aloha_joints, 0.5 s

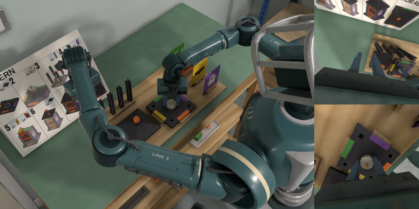R joints 87 14 -96 88 -93 83 -62, 459 -7 45, 0 0 -100, -70 -72 0, 36. L joints 101 34 -94 60 -83 97 -155, 589 274 191, 0 -1 -100, -1 -100 1, 30. Torso joints 355. Base. Camera -59 594 1050, 43 -44 -79, -72 -70 -1
[1.765, 0.599, -1.634, 1.048, -1.451, 1.686, -2.698, 0.27, 1.519, 0.252, -1.683, 1.528, -1.618, 1.441, -1.085, 0.33, 0.355, 0.000, 0.000, 0.000]

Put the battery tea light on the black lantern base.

[1.765, 0.599, -1.634, 1.049, -1.451, 1.686, -2.698, 0.27, 1.516, 0.252, -1.685, 1.529, -1.623, 1.438, -1.084, 0.47, 0.355, 0.000, 0.000, 0.000]
